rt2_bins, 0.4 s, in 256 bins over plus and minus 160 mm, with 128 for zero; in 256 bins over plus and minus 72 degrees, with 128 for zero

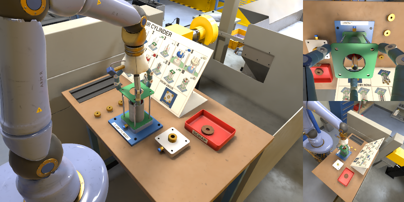R 428 59 172, 0 0 -100, 58 81 0, 105, tips 0 -59 147, 55 32 146, -51 31 147. Base. Camera 1 -407 646, 57 52 -64, 69 -72 3

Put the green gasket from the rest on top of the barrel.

0 127 128 125 128 128 128 93 128 128 128 128 128 128 128 128 128 128 128 128
